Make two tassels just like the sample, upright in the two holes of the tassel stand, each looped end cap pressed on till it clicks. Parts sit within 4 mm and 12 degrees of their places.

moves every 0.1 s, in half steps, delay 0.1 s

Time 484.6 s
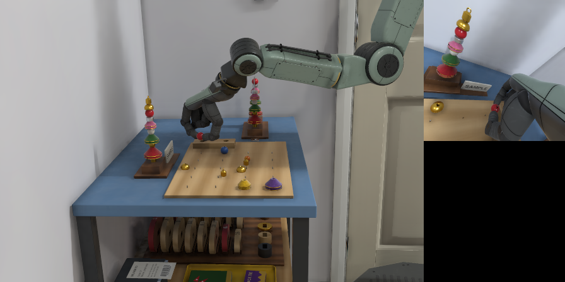C516 R488586541494600505425493566007t523537628i524573630m508553578r487550569e601539539

R529464530
R541448541
R545440549
R548436554
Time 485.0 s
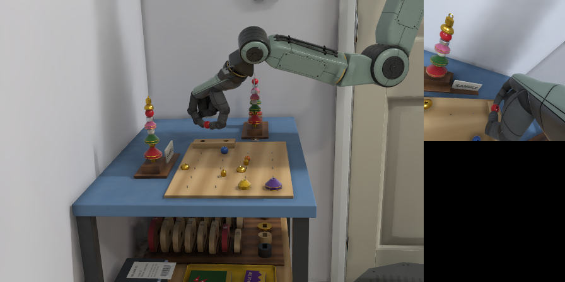C516 R494578547494600505425492566007t523537628i524573630m508553578r487550569e606541542

R548436556
R547436557
R551436558
R553436559
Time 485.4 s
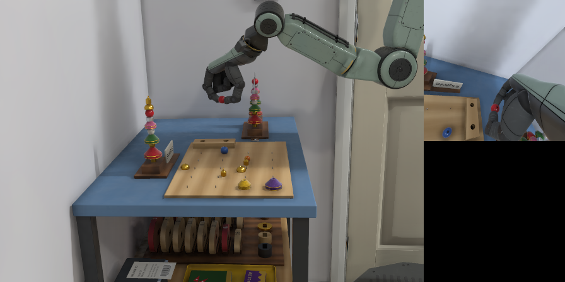C516 R505564559494600504425492566007t523537628i524573630m508553578r487550569e612543545

R554442561
R555452566
R555470566
R554490563
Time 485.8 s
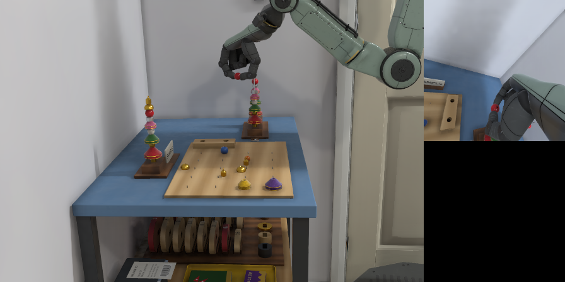C516 R517551573494600504425492566007t523537628i524573630m508553578r487550569e617544548

R545498551
R534502538
R524502529
R519500521
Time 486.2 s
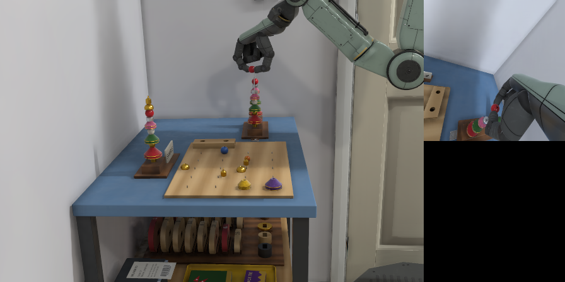C516 R527550584494600504425493566007t523537628i524573630m508553578r487550569e623545549

R511500513
hold
hold
hold
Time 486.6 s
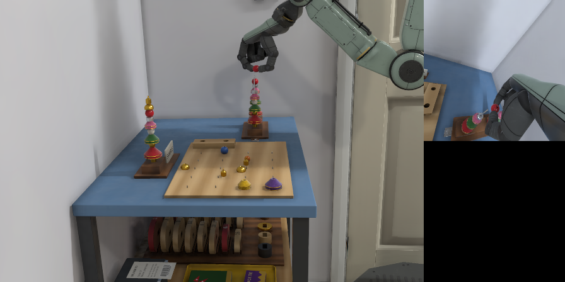C516 R530550587494600505425493566007t523537628i524573630m508553578r487550569e625545550

R499502498
R497504495
R495506495
R495506497
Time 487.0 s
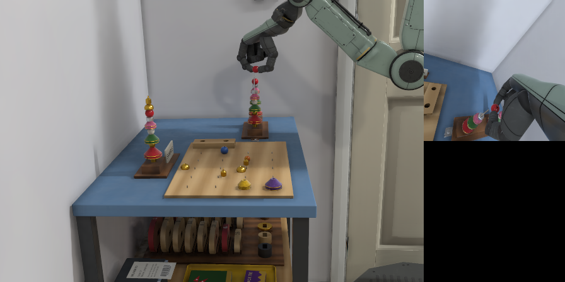C516 R529551587494600505425493566007t523537628i524573630m508553578r487550569e625545549

R497504497
R497504497
R499504498
R500504500
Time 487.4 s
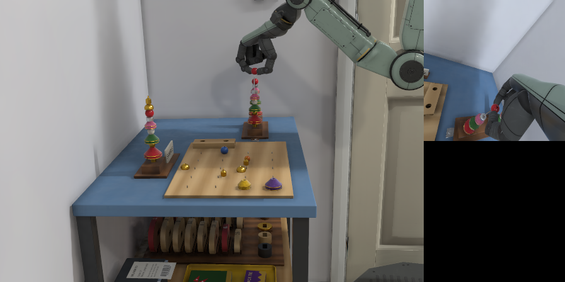C516 R528552586495600505425493566007t523537628i524573630m508553578r487550569e625545549

R500504500
hold
R498502500
R498504500
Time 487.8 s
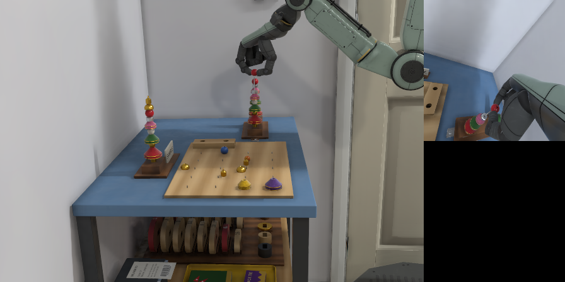C516 R528553586494600505425493566007t523537628i524573630m508553578r487550569e626545549

R500504500
R500504500
R500506500
R500506500
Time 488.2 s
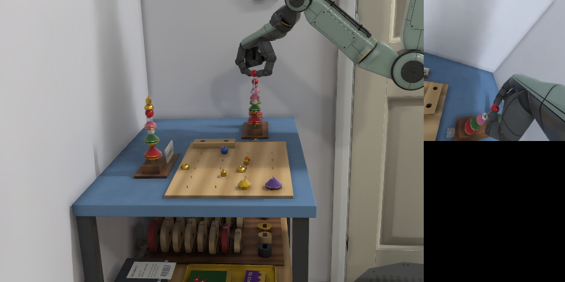C516 R528553586494600505425493566007t523537628i524573630m508553578r487550569e626545549

R500506500
R502506500
hold
hold
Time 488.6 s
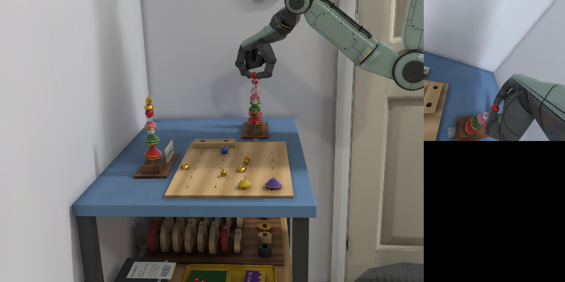C516 R528555586495600505425493566007t523537628i524573630m508553578r487550569e627545549

hold
R498510500
R498520500
R500528500
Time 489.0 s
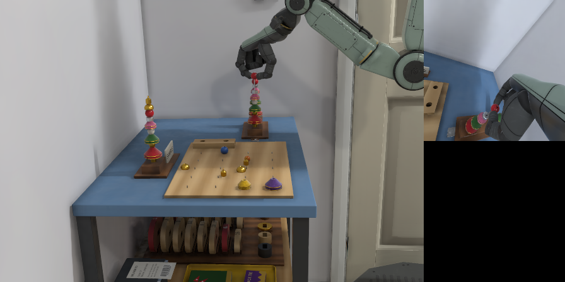C516 R528556586494600505425493566007t523537628i524573630m508553578r487550569e627545549

R502530500t499502500i500497499
R502526500t500501500i500499500
R502516500t500499500i500501500
R500508500
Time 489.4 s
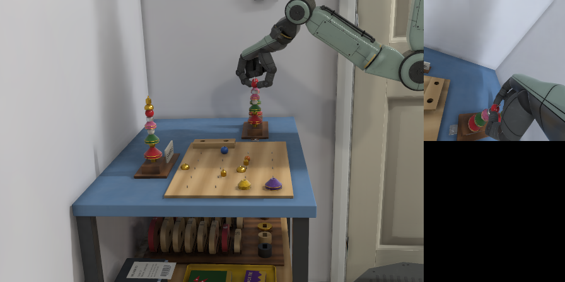C516 R528562586495600505425493566007t522537628i524573631m508553578r487550569e631546548

R500504500t500499499
R500502500t500499500i500501500
Rt500496500i499503500
Rt500494500i499507499m500500503r500499503
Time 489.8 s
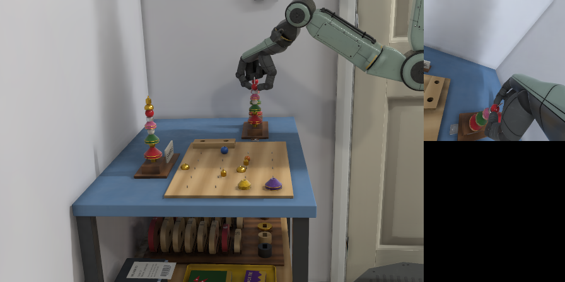C516 R528563586494600505425493566009t522536628i524574631m508553578r487550569e631546548

Rt500496500m500500507r500499506
Rt500499501i500503500m500500507r500499507
Rt500502501m500500507r500499506
R500498500r500499504
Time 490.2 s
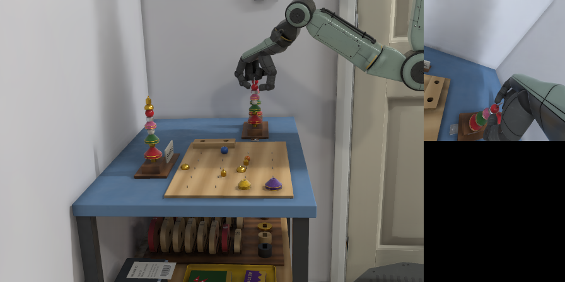C516 R528563586494600505425493566017t522531628i523581630m508553584r487549575e631546548

R500484500t500501500m500500503r500500503
R500464500r500500502
R499442496
R497434489500502500500
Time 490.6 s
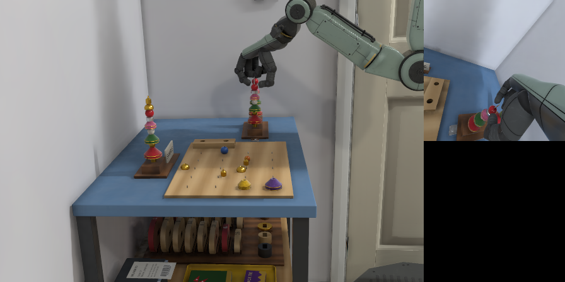C516 R528559586494600505425492566015t522532629i523580631m508553589r487549579e630546548

R480460466500510500500m500500501
R462496441500516498500
R449520423500518498500
R447532416500520500500
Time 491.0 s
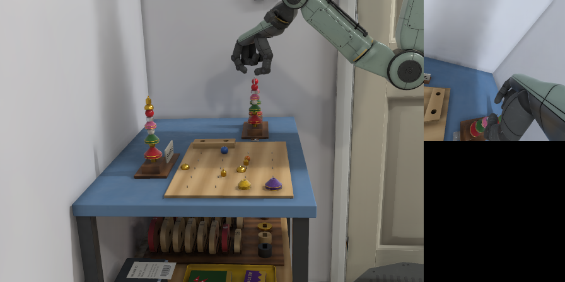C516 R524551579495600506430492571015t522532629i523580631m508553590r487548580e621545548

R449538419500520500500
R448538423498520500500
R448538423498520500500
R448538421500518502500
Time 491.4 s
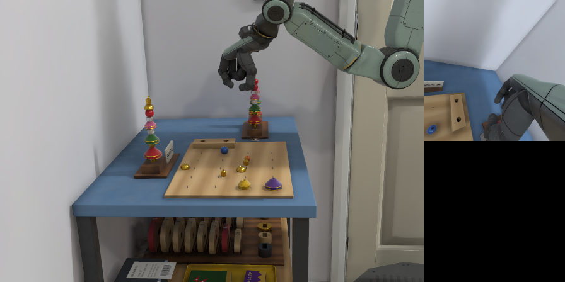C516 R514558563496600507440492580015t522532629i523580631m508553590r487548580e612543544

R450538421500518502500
R451536424498520500500
R450534421498520500500
R449534419498518500500
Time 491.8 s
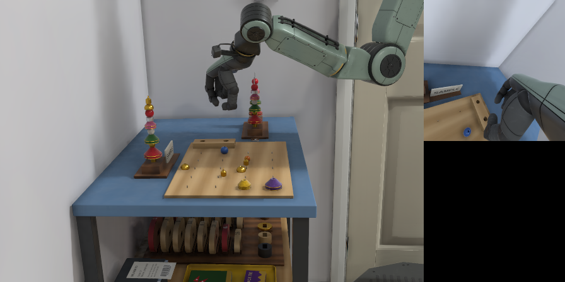C516 R501567544497600507455492589015t522532629i523580631m508553590r487548580e599539536

R452532422500518502500
R455528427500518502500
R461526434498516500500
R465524444498514500500
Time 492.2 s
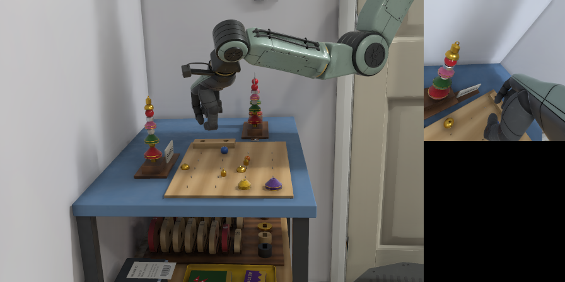C516 R491575526498600508469492595015t522532629i523580631m508553590r487548580e585530526

R465526450498512501500
R472532458498510501500
R480538466500508500500
R488540476500504500500
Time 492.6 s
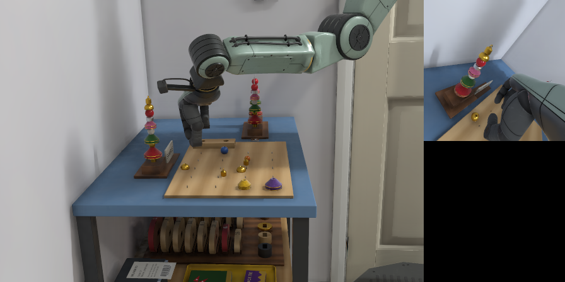C516 R484581515499600508478492597015t522532629i523580631m508553590r487548580e573519517

R493536486498502501500
R497526495
R500512500
hold
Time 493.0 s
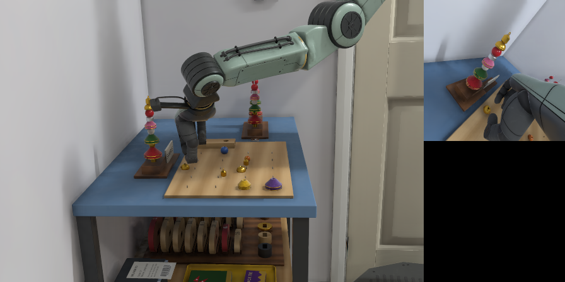C516 R482589511499600508481492598015t522532629i523580631m508553590r487548580e568513514

hold
hold
R495508505
R492514508
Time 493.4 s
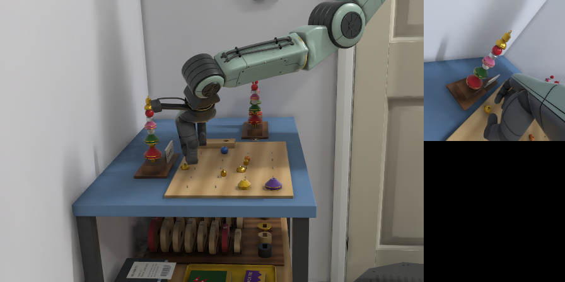C516 R482589511499600507481493598015t522532629i523580631m508553590r487548580e568513514

R492516508
R492516506
R495514505
R498512501
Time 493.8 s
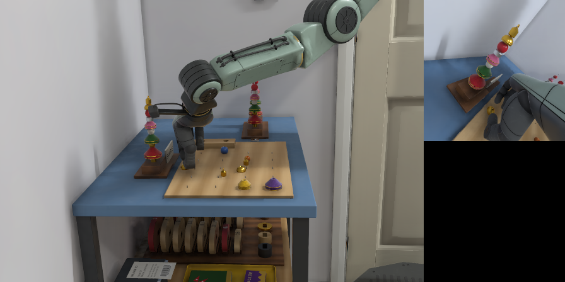C516 R480593513499600507481493598015t522532629i523580631m508553590r487548580e565510514

R500512500
R500512500
hold
hold
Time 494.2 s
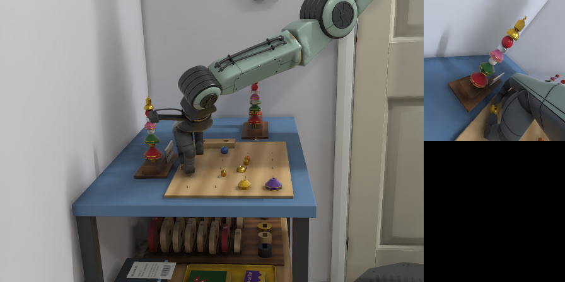C516 R480595513499600507481493598015t522532629i523580631m508553590r487548580e563507513

Rt500502500i500498500
Rt500505500i500495500
hold
Ri500495500
Rt500502500i501495500
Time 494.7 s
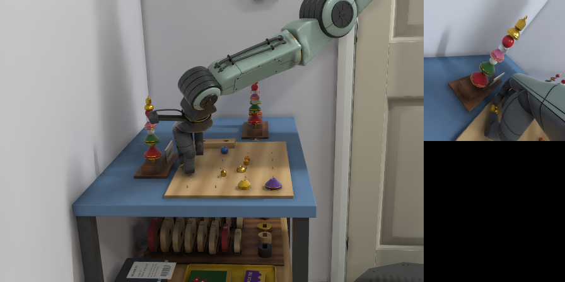C516 R480596513499600507481493598010t522536629i523576631m508553590r487548580e563507513

Ri501495500
Rt500499500i500498500
Rt500500499i500499499m500500499r500500499
Rt501502498i501497498m500499496r500500496
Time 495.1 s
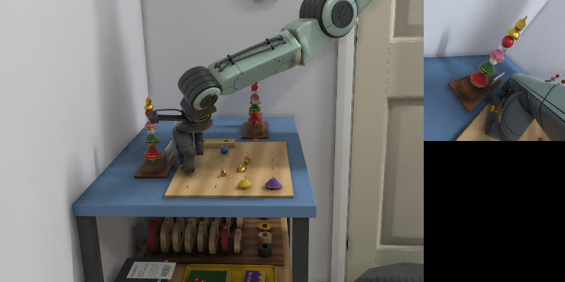C516 R480596513499600507481493598007t522537629i524572631m508553590r487548580e563507513

Ri501497498
Rt501504499i501496499m500500496r500500496
Rt500504499m500500496r500500497
Rm500500496r500500497
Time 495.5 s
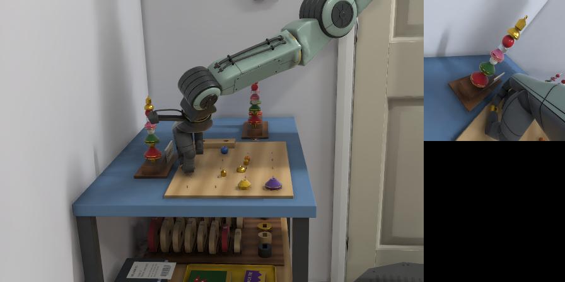C516 R480596513499600507481493598006t523537628i525572630m508552586r487548576e563507513

R500494500i500496498m500500496r500500497
R500486500m500500496r500501497
R500474500
R502464499m500501497r500501497
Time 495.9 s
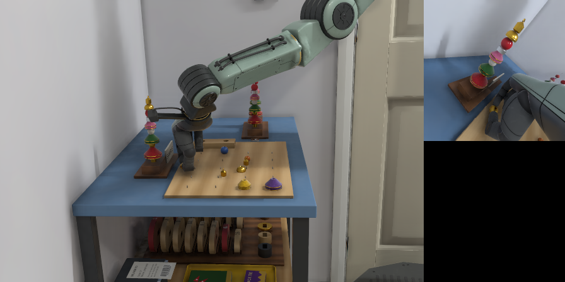C516 R479594513499600507481493598006t522537629i524572631m508552580r487549572e564509513

R504462499
R504468501
R502482500m500501499r500502499
hold
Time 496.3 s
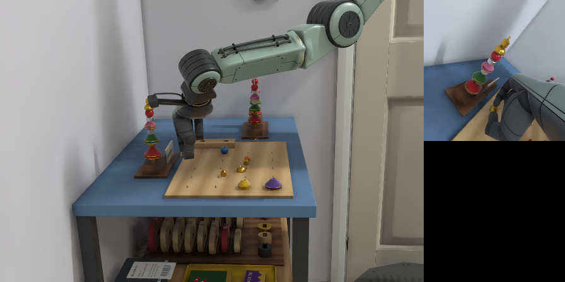C516 R480587513498600507481493598007t522537629i524572631m508553578r487550569e567513515

hold
R507492514
R515482531
R525476548500498500500
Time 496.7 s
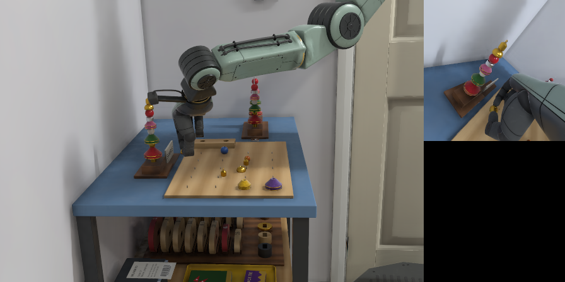C516 R481585514499600507481493598007t522537629i524572631m508554577r487552568e569515516

R528472559
R533470564502498500500
R538466568502496499500
R543464573500496498500
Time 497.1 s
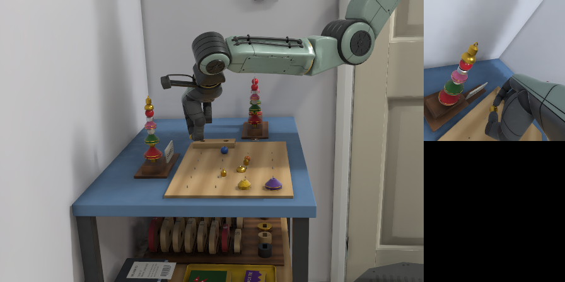C516 R486579526498600507479493598007t522537629i524572631m508554577r487552568e578525524

R545460582
R546456586502498500500
R548456589502496500500
R549456591
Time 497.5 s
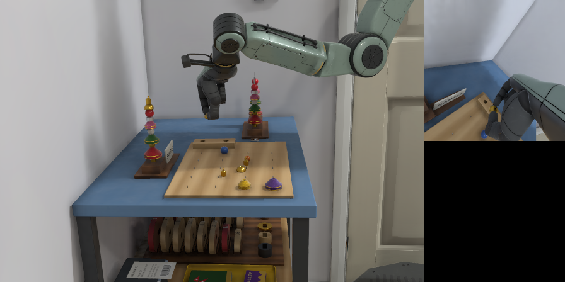C516 R496570543498600507477493597007t522537629i524572631m508554577r487552568e589534533

R547454590500498498500
R544454586500496498500
R544456586502496499500
R548458587
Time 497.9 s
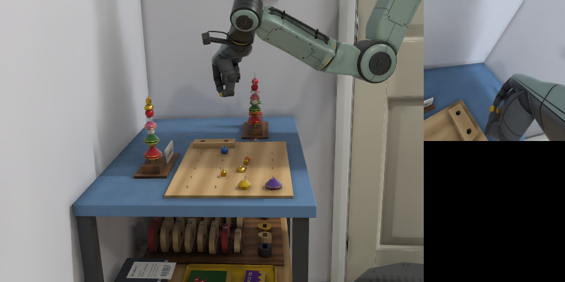C516 R506560562498600506474493596007t522537629i524572631m508554577r487552568e598538541

R550462587502498499500
R551468590502496499500
R553476592
R552486594500498500500
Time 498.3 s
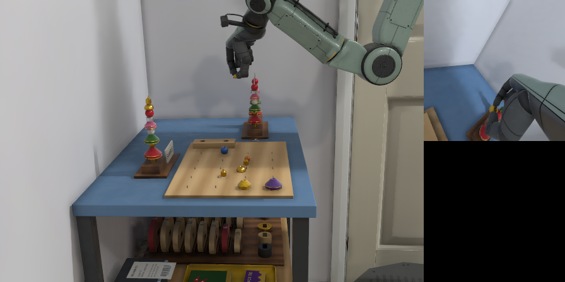C516 R516552579498600507471493596007t522537629i524572631m508554577r487552568e604541548

R550494589500496500500
R545500582
R538500563
R529500547502500499500
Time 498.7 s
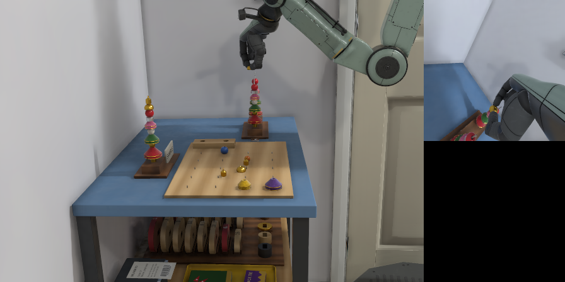C516 R528550601497600506468493595007t522537629i524572631m508554577r487552568e611543553

R522500535
R514500526502500500500
R508500517
hold
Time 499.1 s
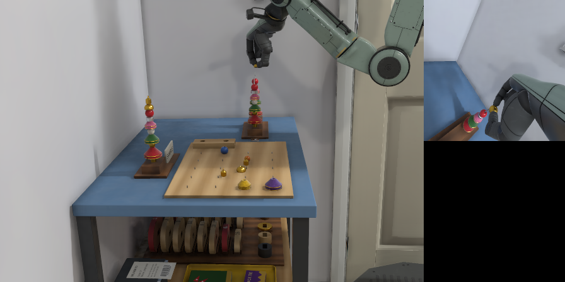C516 R533550610498600507468493595007t522537629i524572631m508554577r487552568e614543554

hold
R499502498
R494504499
R492504500
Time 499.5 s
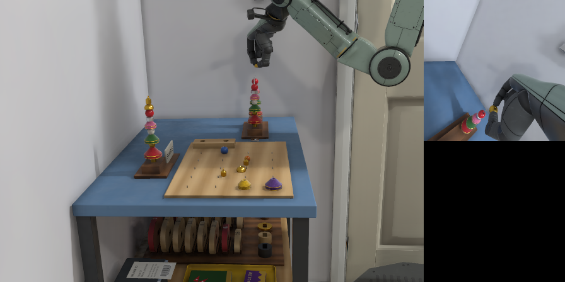C516 R534550610498600507468493595007t522537629i524572631m508554577r487552568e614543554

R490504499
R490504498
R494504499
R496504501
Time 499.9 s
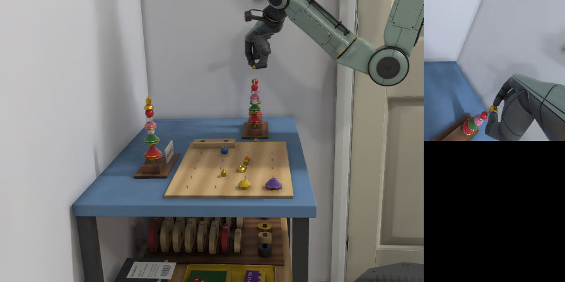C516 R532551610498600507468493595007t522537629i524572631m508554577r487552568e613543555

R498506501
hold
R500504500
R500504500
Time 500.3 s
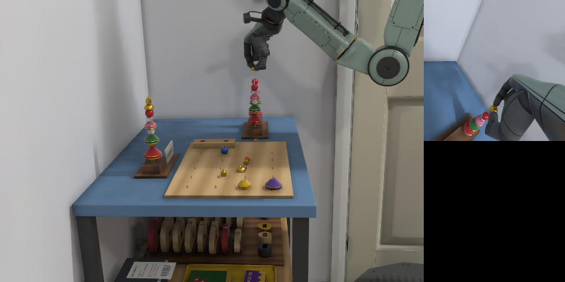C516 R531552610498600507468493595007t522537629i524572631m508554577r487552568e613543555

R500504500
R502504500
hold
R500504500
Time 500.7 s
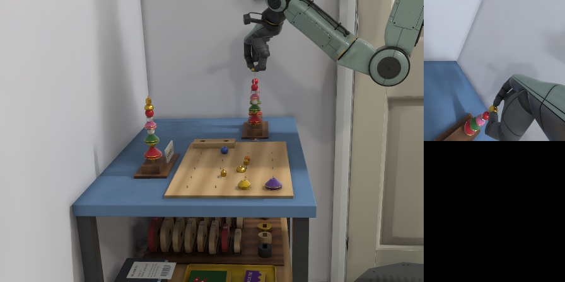C516 R531553610498600507468493595007t522537629i524572631m508554577r487552568e614543554

R500504500
R500506500
R500506500
R500506498
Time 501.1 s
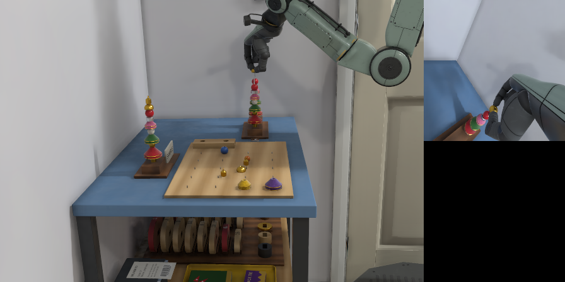C516 R531554611498600507468492595007t522537629i524572631m508554577r487552568e615543554

R500504498
R500502500
hold
hold
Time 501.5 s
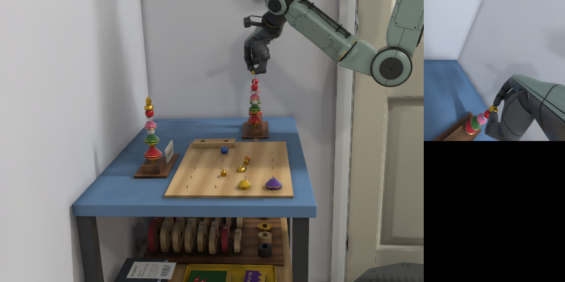C516 R531555610498600507468492595007t522537629i524572631m508554577r487552568e615543554

R500506500
R500512498t500503499i500497499
R500514498t500501500i500499500
R500510500t500499500i500501500
R500508500
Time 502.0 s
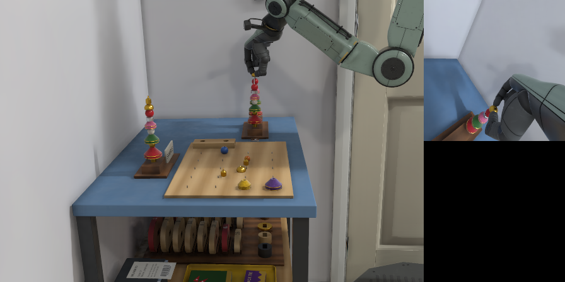C516 R531557610498600507468493595007t522537629i524572631m508554577r487552568e616544553

Rt500499500i500502500
Rt500496500i499506500m500499506r500498505
Rt500493501i499509500m500498509r500497508
Rt500495500m500498509r500497508
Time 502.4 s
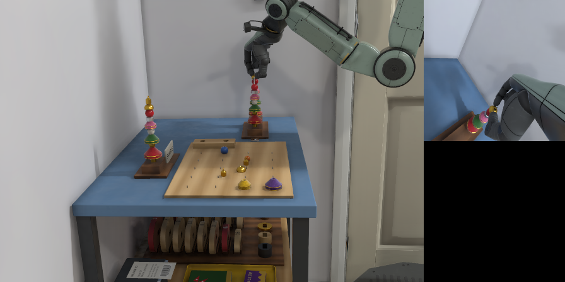C516 R531558610498600507468492595010t522535629i524574631m508554578r487551569e617544553

Rt500498500m500500506r500499506
R500498500m500501504
R500484500t500501500r500500502
R499468496
